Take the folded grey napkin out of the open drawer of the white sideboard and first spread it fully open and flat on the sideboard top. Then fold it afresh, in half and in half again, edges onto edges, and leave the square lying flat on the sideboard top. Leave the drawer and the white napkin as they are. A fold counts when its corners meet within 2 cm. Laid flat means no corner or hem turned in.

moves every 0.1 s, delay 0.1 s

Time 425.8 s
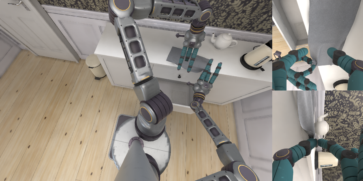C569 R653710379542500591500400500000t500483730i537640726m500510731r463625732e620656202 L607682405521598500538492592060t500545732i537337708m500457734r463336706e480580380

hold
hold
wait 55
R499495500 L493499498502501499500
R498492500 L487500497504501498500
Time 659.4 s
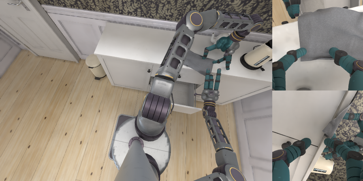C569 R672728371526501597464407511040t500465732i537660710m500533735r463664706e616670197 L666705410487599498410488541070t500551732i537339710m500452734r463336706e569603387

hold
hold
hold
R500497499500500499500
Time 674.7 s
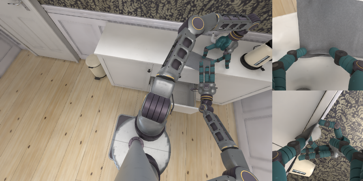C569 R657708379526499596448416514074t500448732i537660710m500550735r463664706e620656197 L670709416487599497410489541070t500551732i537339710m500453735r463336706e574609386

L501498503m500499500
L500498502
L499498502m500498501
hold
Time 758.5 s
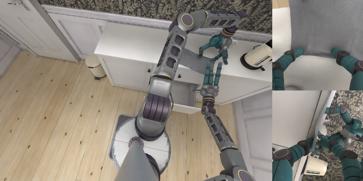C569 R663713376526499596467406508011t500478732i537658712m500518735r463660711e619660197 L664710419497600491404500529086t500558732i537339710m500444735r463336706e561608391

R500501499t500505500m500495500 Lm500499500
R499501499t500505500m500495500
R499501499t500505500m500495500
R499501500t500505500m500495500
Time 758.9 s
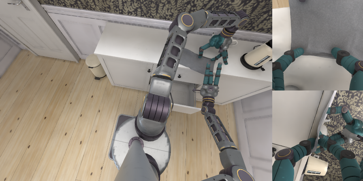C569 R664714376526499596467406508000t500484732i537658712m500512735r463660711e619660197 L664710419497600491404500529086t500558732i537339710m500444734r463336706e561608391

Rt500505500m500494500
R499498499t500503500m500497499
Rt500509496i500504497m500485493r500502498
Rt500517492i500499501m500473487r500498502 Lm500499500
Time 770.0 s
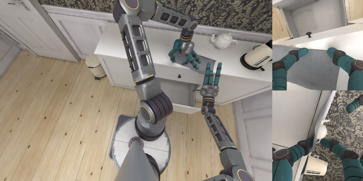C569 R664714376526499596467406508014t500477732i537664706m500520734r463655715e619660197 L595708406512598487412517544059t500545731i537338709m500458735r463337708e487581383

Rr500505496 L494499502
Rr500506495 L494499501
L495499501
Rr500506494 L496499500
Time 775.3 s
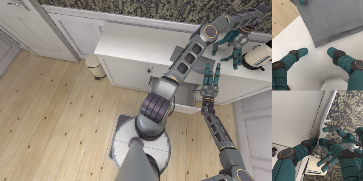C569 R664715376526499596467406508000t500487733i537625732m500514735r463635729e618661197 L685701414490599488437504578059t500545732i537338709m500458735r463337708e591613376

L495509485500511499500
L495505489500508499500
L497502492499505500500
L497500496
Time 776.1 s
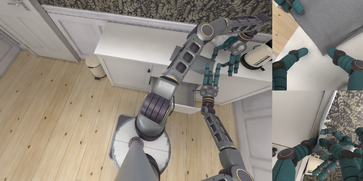C569 R664715376526499596467406508000t500487733i537625732m500514735r463635729e618661197 L684707406488599490454503589059t500545732i537338709m500458735r463337708e588613379

L497499497499500499500
L496500496497500498500
L496501497
L498502496
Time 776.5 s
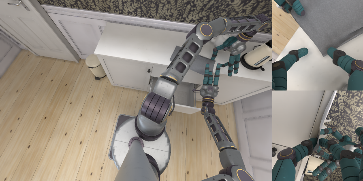C569 R664715376526499596467406508000t500487733i537625732m500514735r463635729e618661197 L683707406489599488454506588059t500545732i537338709m500458735r463337708e586614380

L499502497
L499501499
L498500499
L498500499
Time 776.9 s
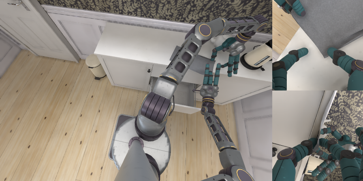C569 R664715376526499596467406508000t500487733i537625732m500514735r463635729e618661197 L683709405490599487454507588059t500545732i537338709m500458735r463337708e586614380

hold
hold
hold
R498493500499500499500 Lt500501501
R497487501498500497500
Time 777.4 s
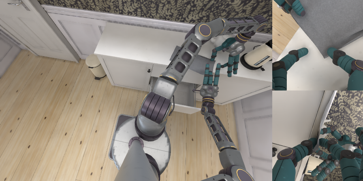C569 R664715376526499596467406508000t500487733i537625732m500514735r463635729e619661197 L683709405489599487454506588059t500545731i537338709m500458735r463337708e586615380

R496481504497500495500
R494478506496499494500
R494474510494498492500
R494476511492498490500
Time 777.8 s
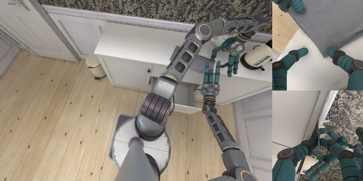C569 R663709378526501597461408512000t500487733i537624732m500514735r463635729e620655197 L683709405489599487454506588059t500545732i537338709m500458735r463337708e586615380

R494476511492498490500
R493477512492497490500 Lt500502500
R493479514492497490500t500523489
R492480515492497490500
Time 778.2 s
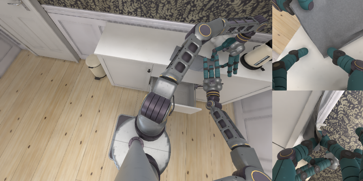C569 R660700383524509597448417520000t500487733i537624732m500514735r463635729e621640202 L683709405489599487454506588059t500545732i537338709m500458735r463337708e586615380

R491481516493498490500
R491482516493498490500
R491487514494498492500
R493488511495499494500
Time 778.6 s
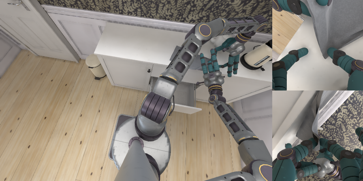C569 R657693390521516596435429526000t500487733i537624732m500514735r463635729e620625210 L683709405489599487454506588059t500545732i537338709m500458735r463337708e586615380

R495493507496499496500 Lt500502501
R496493505498500497500
hold
hold
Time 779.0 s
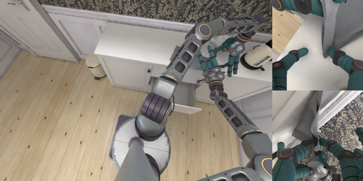C569 R655691394521520596430435529000t500487733i537624732m500514735r463635729e618617216 L683709405489599487454506588059t500545732i537338709m500458735r463337708e586614380

hold
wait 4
L498499500t500497500m500504500
L497499501t500495500m500505500
L497499502t500495500m500505500
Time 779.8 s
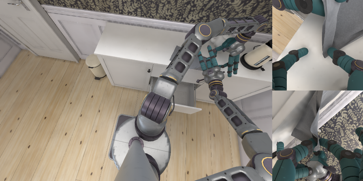C569 R655690394521519596430435529000t500487733i537624732m500514735r463635729e618616216 L683709405489599487454506588058t500545732i537338709m500458735r463337708e586614380

L497499502t500495500m500505500
R499497500 L497499502t500495500m500505500
L497499502t500495500m500505500
L497499502t500495500m500505500
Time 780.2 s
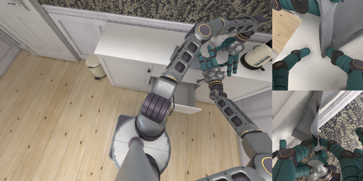C569 R655690394521519596430435529000t500487733i537624732m500514735r463635729e618616216 L682709406489599487454506588046t500539732i537338709m500465735r463337708e586615380

R498498499 L497499501t500495500m500505500
L497499501t500496500m500505500
L497499501t500496500m500505500
L497499502t500496500m500505500
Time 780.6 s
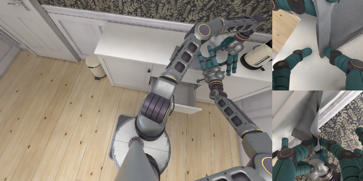C569 R655690394521519596430435529000t500487733i537624732m500514735r463635729e618616216 L682709408489599487454506588034t500534732i537338709m500471735r463337708e585615381

L497499502t500496500m500505500
L497499501t500496501m500505500
L497499501t500497501m500505500
L497499502t500496501m500505500
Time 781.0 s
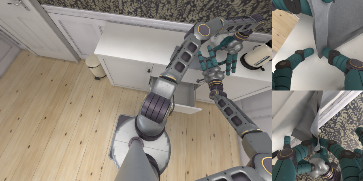C569 R655690394521520596430435529000t500487733i537624732m500514735r463635729e617616216 L681709409489599487454507588024t500529731i537338709m500477735r463337708e585615381

L497499502t500495500m500505500
L497499502t500495500m500505500
L498499501t500495500m500505500
L498499501t500496500m500505500
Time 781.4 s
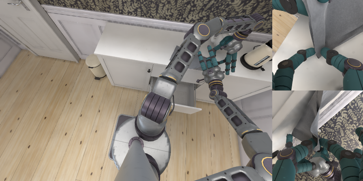C569 R655690394521520596430435529000t500487733i537624732m500514735r463635729e618616216 L680709410489599487454507588012t500523732i537338709m500483735r463337708e584615381

L498499501t500496500m500505500
L497499501t500496501m500506500
L497499501t500496501m500506500
L498499500t500496501m500506500
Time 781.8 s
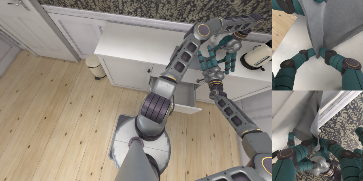C569 R655690394521520596430435529000t500487733i537624732m500514735r463635729e617616216 L680710411489599487454507588001t500518731i537338709m500489735r463337708e584615381

Lt500495500m500506499
Lt500492497i500500499m500515494r500501500
Lt500484493i500504503m500527487r500505504
Lt500477489i500509507m500537480r500510508
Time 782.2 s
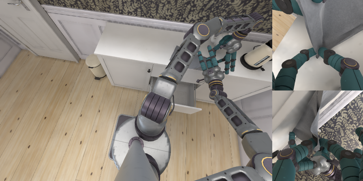C569 R655690394521519596430435529000t500487733i537624732m500514735r463635729e618617216 L680709412490599487454507588000t500516733i537339710m500489737r463338709e584615381

Li500508506r500509507
Li500506505m500536481r500507505
Li500503502r500504503
Li500501501r500501501
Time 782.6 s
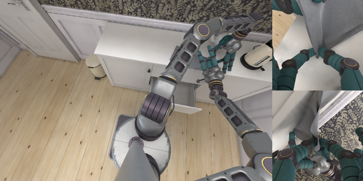C569 R655690394521519596430435529000t500487733i537624732m500514735r463635729e618617216 L680709412490599487454506588000t500516733i537356723m500489736r463355722e584615381

Li500502501r500500499
Li500504502
Lr500502501
Li500505503r500508505
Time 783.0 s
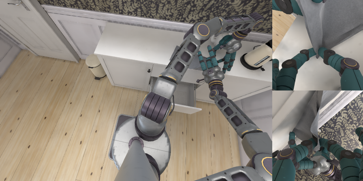C569 R655690394521519596430435529000t500487733i537624732m500514735r463635729e618616216 L679709412490599487454506588000t500516733i537358724m500489736r463359724e584615381

Li500507504r500510505
Lr500506503
Lr500504502
Li500503501r500506502
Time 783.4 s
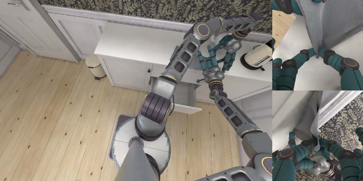C569 R655690394521519596430435529000t500487733i537624732m500514735r463635729e618616216 L679709412489599487454506588000t500516733i537366729m500489736r463367729e584615381

Li500503501r500505502
Li500503501r500504502
Li500505502r500503501
Li500505502
Li500505502
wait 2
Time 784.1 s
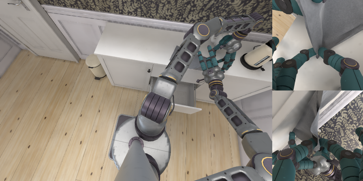C569 R655690394521519596430435529000t500487733i537624732m500514735r463635729e618616216 L679709412490599487454506588000t500516733i537375732m500489736r463376732e584615381

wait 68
R495498497500499499500 L493494501500497498500
R491498494500498497500 L486487504501493497500
R486497492500497496500 L478477509503489495500
R483497490501496495500 L474470510503486494500
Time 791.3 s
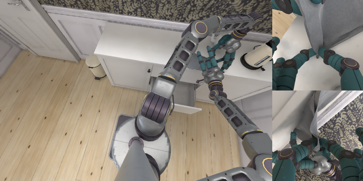C569 R653690393520519596428437528000t500487733i537624732m500514735r463634729e617616215 L677708413492599488449506586000t500516733i537375732m500489736r463376732e578612384

R482496490501495495500 L470468512503485494500
R481495493501495495500 L470469512502485494500
R480490498501495494500 L471469512502486494500
R478487501501495493500 L470469513503487495500
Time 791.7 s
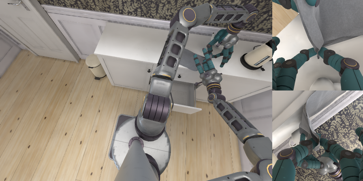C569 R647689390516517597422442523000t500487733i537624732m500514735r463634729e619615211 L666696418502600495432505574000t500516733i537375732m500489736r463376732e557598390

R477483504501495493500 L470470512503488495500
R475481506500494493500 L471470511504489495500e463470495
R475479508500494492500 L470471512504490495500e464470492
R474479509501494492500 L470472513504490495500
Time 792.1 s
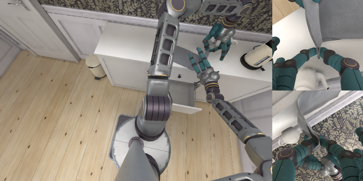C569 R638684391510515598415451517000t500487733i537624732m500514735r463634729e618611211 L655685423511599503420507560000t500516733i537375732m500489736r463376732e538583389

R472484510500494492500e494489513 L468477514504490495500
R471488512499494493500 L466483514504491495500
R469496514497494494500 L464493515503493495500
R468505515496495495500 L464504516501496496500
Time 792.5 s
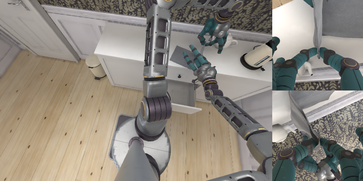C569 R626677396503515599408461509000t500487733i537624732m500514735r463634729e616604216 L642675430518597514413510548000t500516732i537375732m500489736r463376732e521569383

R467513516495495495500 L466513516500498497500
R469518516495495496500 L468519516500499498500
R472521514494497497500 L470522514499499498500t500480490i500501500m500533483r500501501
R474521512494498498500 L471523513t500485493i500503501m500526488r500503502
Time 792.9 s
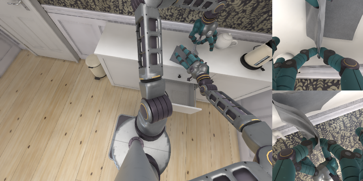C569 R613683403497521598405468504000t500487733i537624732m500514735r463634729e613603225 L628681437523596516411514544000t500516732i537375732m500489736r463376732e508568381

R476518510495498498500 L475520511499500499500t500488495i500503501m500521491
R482515507496498498500 L481515507i500501500r500501500
R487510504497499499500 L486509505t500485494i500499500m500524489r500499499
R491505503497500500500 L492505503500500500500t500483493m500527487
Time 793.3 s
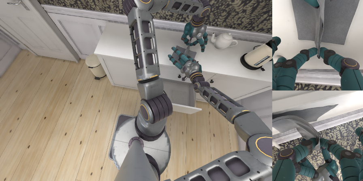C569 R604692408494528596404471503000t500487733i537624732m500514735r463634729e609602233 L618690441525596515412517544000t500516733i537378733m500489736r463378734e499574382

R495502501498500500500 L495502501t500485494m500524489
Lt500489495i500501500m500519491r500501500
Lr500500501
Li500499500r500499500
